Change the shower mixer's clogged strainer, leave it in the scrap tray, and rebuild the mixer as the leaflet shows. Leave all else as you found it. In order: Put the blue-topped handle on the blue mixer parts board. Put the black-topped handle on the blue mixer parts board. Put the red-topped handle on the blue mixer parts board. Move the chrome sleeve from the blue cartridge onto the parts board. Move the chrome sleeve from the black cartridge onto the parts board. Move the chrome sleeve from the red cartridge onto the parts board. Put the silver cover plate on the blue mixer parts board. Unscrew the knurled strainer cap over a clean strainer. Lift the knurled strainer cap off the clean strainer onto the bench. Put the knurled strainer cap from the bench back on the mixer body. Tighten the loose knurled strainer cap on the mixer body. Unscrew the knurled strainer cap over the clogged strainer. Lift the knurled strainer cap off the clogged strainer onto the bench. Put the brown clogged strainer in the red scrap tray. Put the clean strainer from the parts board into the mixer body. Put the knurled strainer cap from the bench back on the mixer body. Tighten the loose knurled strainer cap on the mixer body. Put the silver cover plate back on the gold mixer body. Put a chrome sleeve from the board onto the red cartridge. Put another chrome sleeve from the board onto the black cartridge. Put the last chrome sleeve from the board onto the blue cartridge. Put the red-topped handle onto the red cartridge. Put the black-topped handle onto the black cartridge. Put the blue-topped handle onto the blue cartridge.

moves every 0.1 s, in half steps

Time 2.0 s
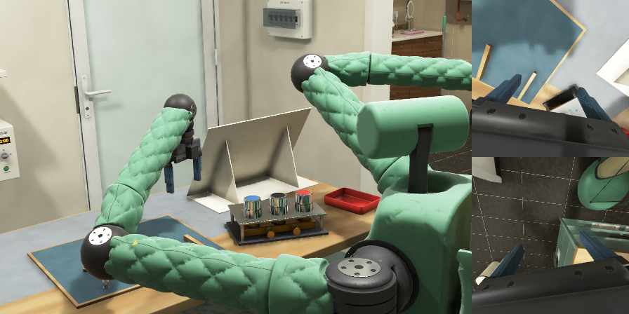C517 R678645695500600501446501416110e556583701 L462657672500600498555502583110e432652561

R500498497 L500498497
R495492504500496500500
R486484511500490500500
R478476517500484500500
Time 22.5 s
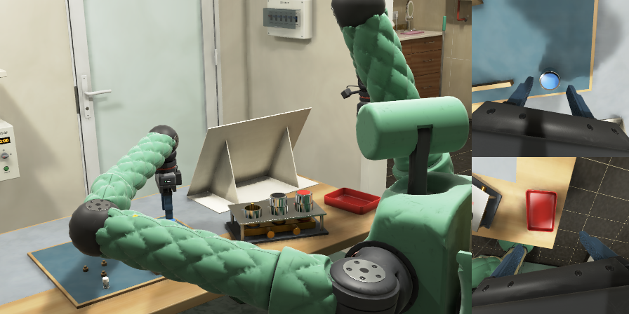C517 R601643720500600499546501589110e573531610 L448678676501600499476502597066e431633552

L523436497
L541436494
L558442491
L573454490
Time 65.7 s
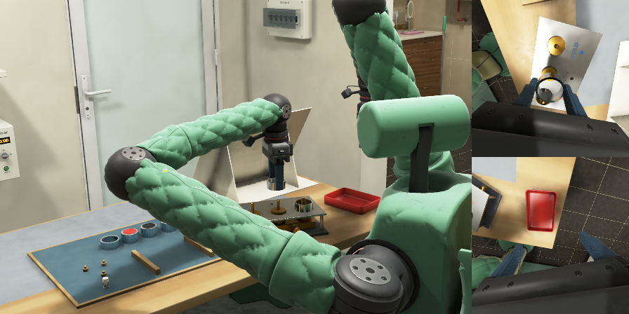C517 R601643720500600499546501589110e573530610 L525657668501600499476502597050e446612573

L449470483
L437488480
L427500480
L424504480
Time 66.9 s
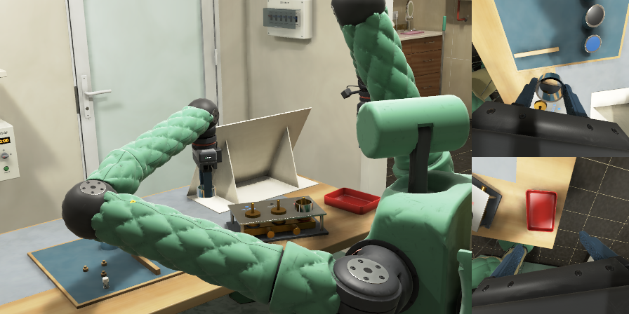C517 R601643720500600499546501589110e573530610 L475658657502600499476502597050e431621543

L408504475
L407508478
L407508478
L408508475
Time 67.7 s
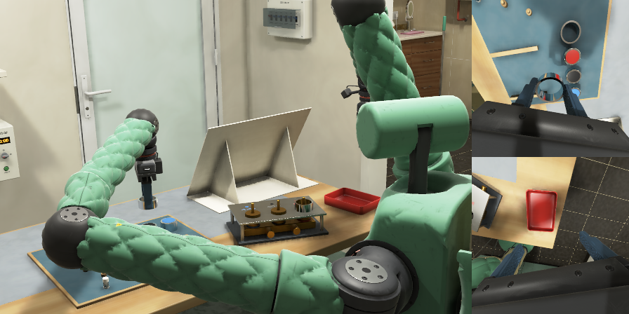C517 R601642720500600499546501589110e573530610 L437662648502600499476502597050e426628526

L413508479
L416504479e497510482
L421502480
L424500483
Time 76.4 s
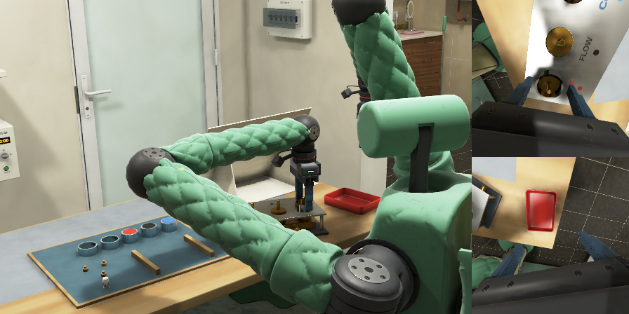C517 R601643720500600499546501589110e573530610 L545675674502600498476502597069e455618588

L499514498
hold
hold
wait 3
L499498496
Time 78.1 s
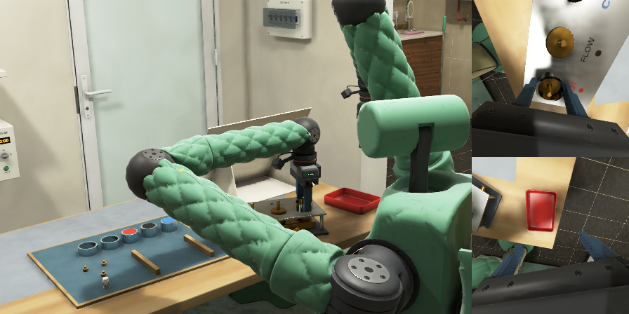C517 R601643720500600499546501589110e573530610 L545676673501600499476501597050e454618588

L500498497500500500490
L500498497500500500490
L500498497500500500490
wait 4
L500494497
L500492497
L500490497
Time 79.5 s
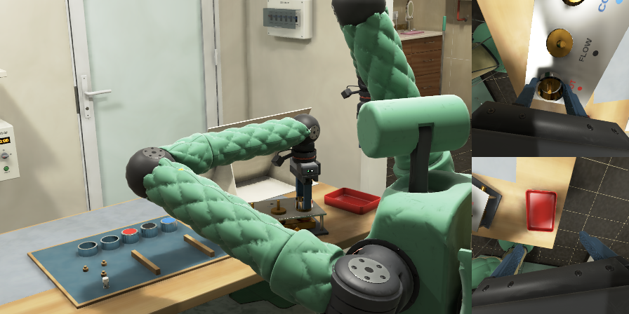C517 R601643720500600499546501589110e573530610 L545673673501600499476502597050e454617588

L503478498
L503474498
L502472496
L500466497
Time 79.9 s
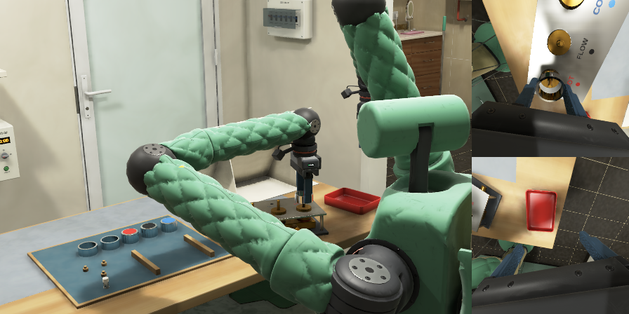C517 R601643720500600499546501589110e573530610 L546669673501600499476502597050e455615588

L500460497
L500454497
L496450495
L485450494
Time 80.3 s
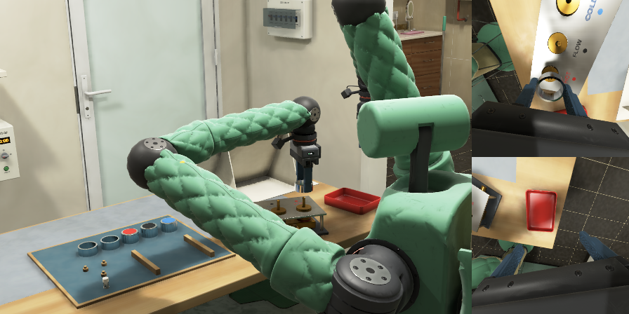C517 R601643720500600499546501589110e573530610 L545660673501600499476502597050e456611587

L471454489
L456468486
L444484483
L437496480e466512456
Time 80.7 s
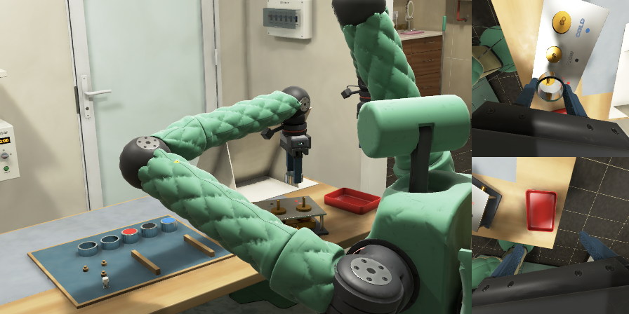C517 R601643720500600499546501589110e572530610 L537654671501600499476502597050e452609580

L433500478
L430500478
L427500478
L423502476
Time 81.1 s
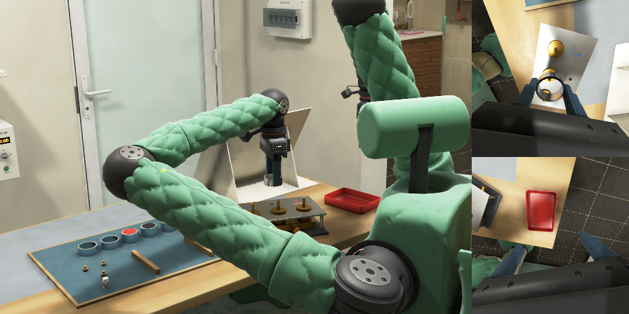C517 R601642720500600499546501589110e573530610 L522654667501600499476501597050e445612570

L419506474
L414506473
L417506473
L414506473
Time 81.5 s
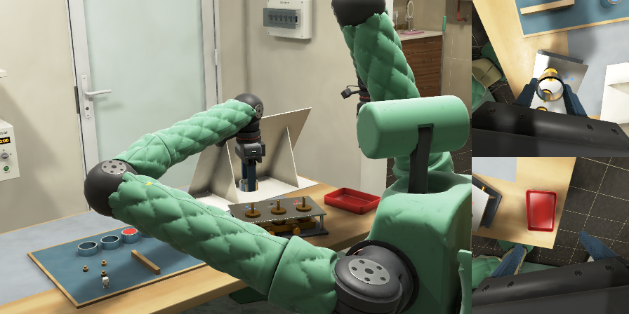C517 R601643720500600499546501589110e573530610 L504656662501600499476502597050e437616558

L415508472
L412504471e472520441
L411502473
L408502475
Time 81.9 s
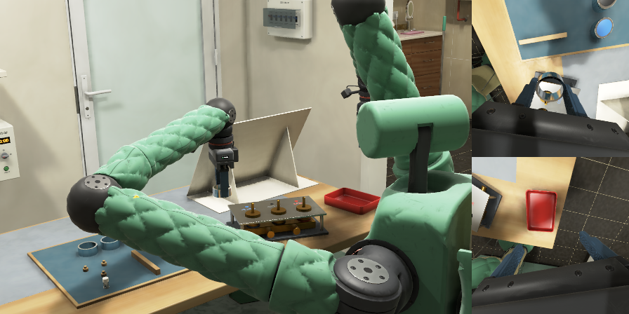C517 R601642720500600499546501589110e573530610 L486658657501600499476501597050e432619546

L404506473
L404504473
L402504474
L406504476e488518454
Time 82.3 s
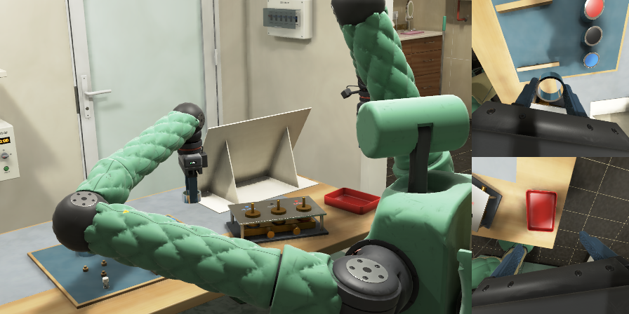C517 R601642720500600499546501589110e573530610 L465659652501600499476502597050e428624534

L409506477
L408504475
L411502475
L412502474
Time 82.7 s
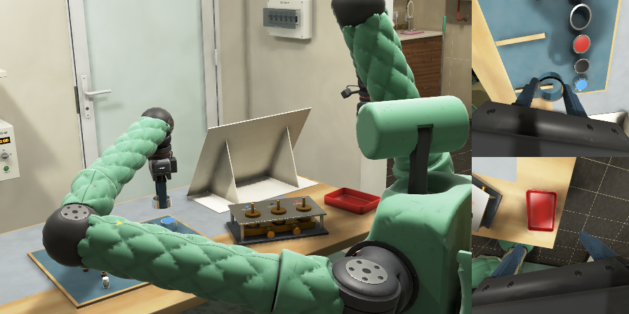C517 R601642720500600499546501589110e573530610 L446661647501600499476502597050e426627525

L412504474e492514470
L413506476
L411506475
L415506477
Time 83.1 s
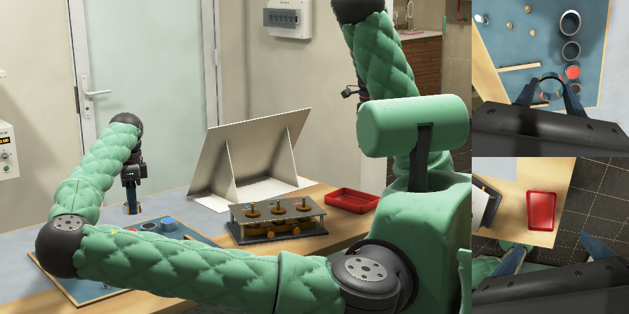C517 R601642720500600499546501589110e573529611 L427663642501600499476502597050e424629518

L415502477
L416502479e499510488
L417502478
L423502478
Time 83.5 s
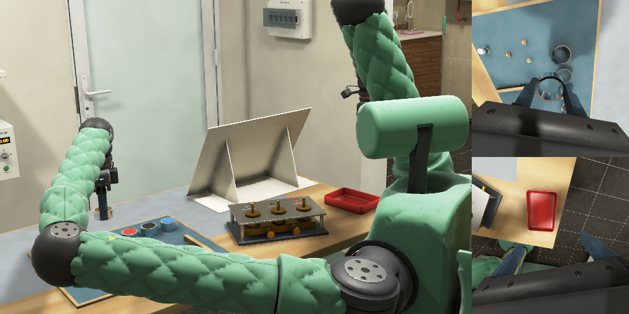C517 R601642720500600499546501589110e573530610 L409664637501600499476502597050e424631514

L427504478
L433510478
L434516480e498512501
L441526482
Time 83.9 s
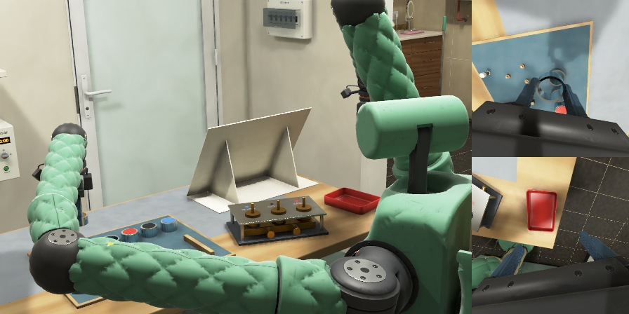C517 R601642720500600499546501589110e573530610 L394667633502600499476502597050e424633512

L453534485
L467542490
L479546496
L490546500
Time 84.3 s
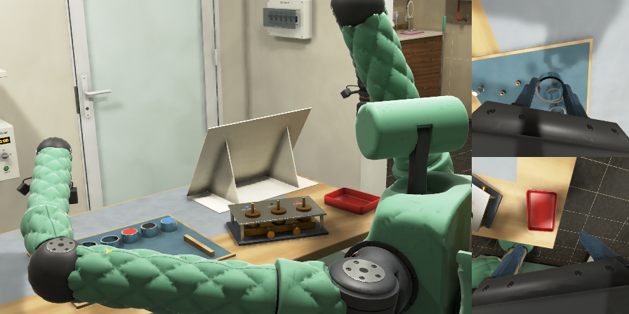C517 R601642720500600499546501589110e573530610 L385675630501600499476502597050e423637511

L497546500e498524507
L502540499
L503534500
L503528500
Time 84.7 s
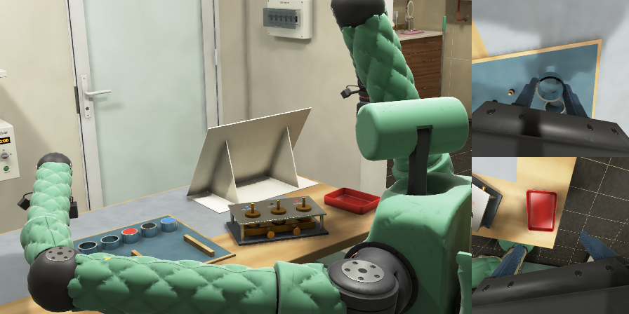C517 R601642720500600499546501589110e573531610 L385685630501600499476501597050e422641510

L503526500
L503520500
L503512500
L504506499
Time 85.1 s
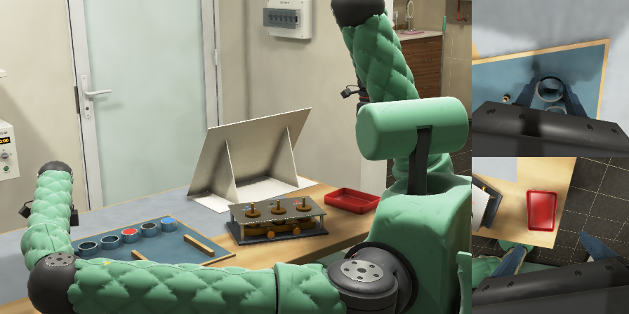C517 R601642720500600499546501589110e573531610 L385690630501600499476502597050e422644510

L506504501
hold
hold
hold
L501500502500500500519
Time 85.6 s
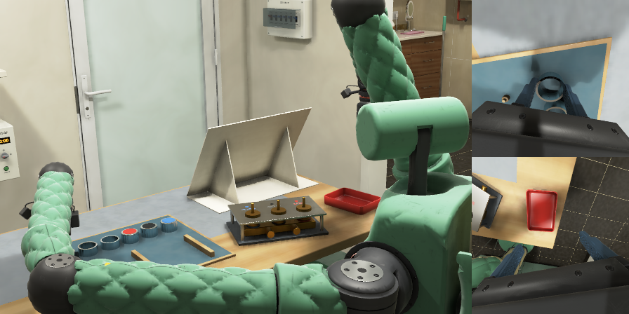C517 R601642720500600499546501589110e573531610 L385690630501600499476501597050e422644510

hold
hold
hold
L504496499
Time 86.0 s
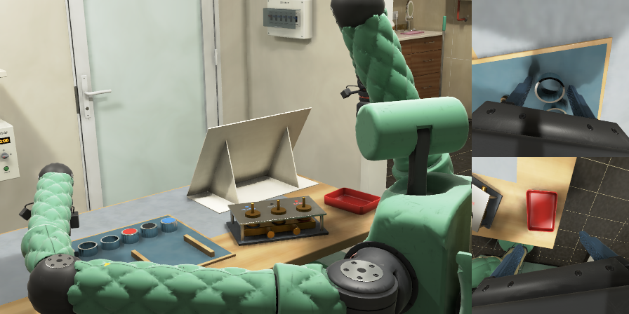C517 R601642720500600499546501589110e573531610 L385691631501600499476501597069e422644510

hold
hold
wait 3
L504496502
hold
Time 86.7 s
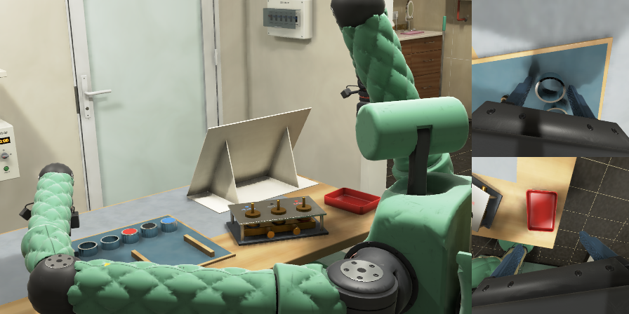C517 R601642720500600499546501589110e573531610 L385691630501600499476501597069e422644510

L504496502
hold
hold
L503482500
L503468500
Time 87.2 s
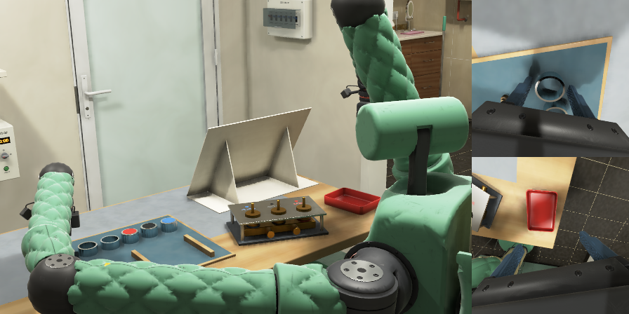C517 R601642720500600499546501589110e573531610 L385690631501600499476501597069e422644510

L504452502e501480514
Re489500511 L506442501
L506428501
L507428502500500500515e504474522
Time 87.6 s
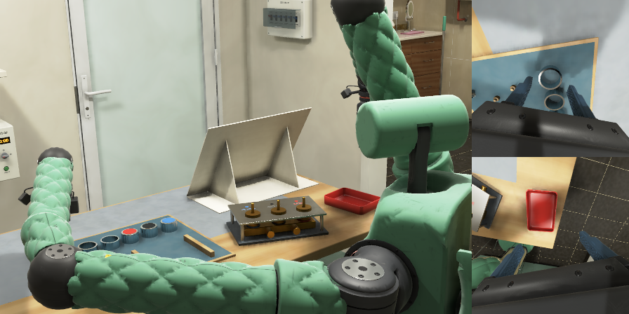C517 R601643720500600499546501589110e573530610 L386679631501600499476501597069e423639510

L513418507
L529416511
L546424518
L560432522e506470528
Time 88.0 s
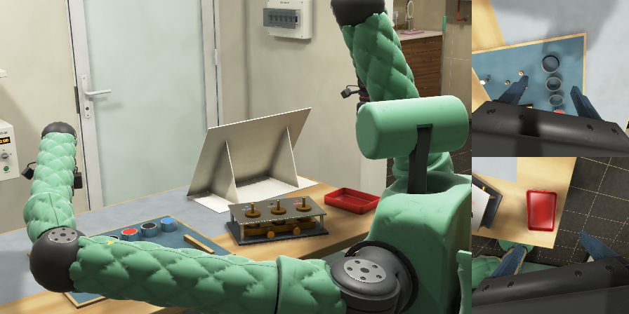C517 R601642720500600499546501589110e573530610 L391663633501600499476501597084e424632513

L573448527
L581460526
L586470527
L583474527e505488529
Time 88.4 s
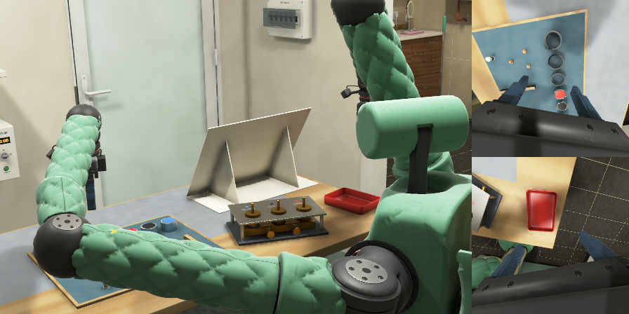C517 R601642720500600499546501589110e573530610 L406654638501600499476501597084e425627517

L579476525
L573478522
L569482520
L560484519
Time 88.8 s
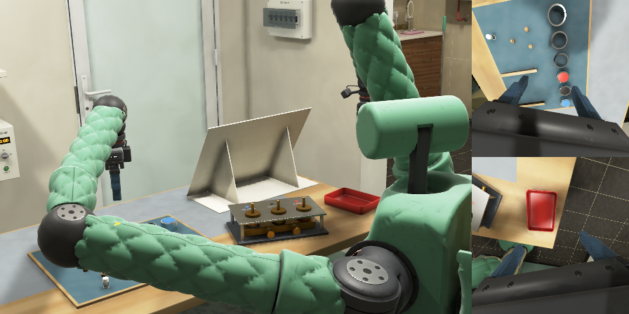C517 R601642720500600499546501589110e573530610 L421651643501600499476501597084e426624521

L548484516
L537484512
L522490506
hold
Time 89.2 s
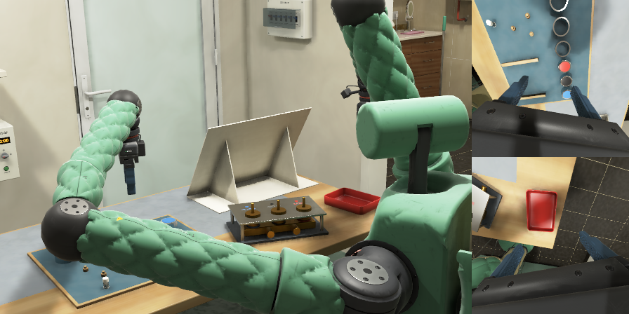C517 R601642720500600499546501589110e573530610 L429648646501600499476501597084e427622524

hold
hold
hold
hold
